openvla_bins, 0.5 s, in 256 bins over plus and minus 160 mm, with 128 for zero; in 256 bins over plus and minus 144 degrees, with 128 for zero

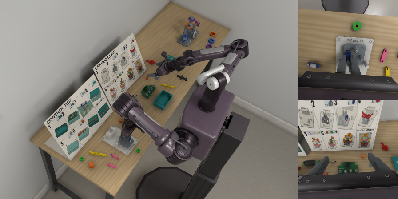R 27 -189 1995, -70 10 71, 49 -65 58, 110. L -123 219 1854, -13 59 79, -52 64 -56, 11. Base. Camera 1674, 13 -60 -79

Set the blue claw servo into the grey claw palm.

128 128 128 128 128 128 255 129 127 129 127 126 130 0 128 128 128
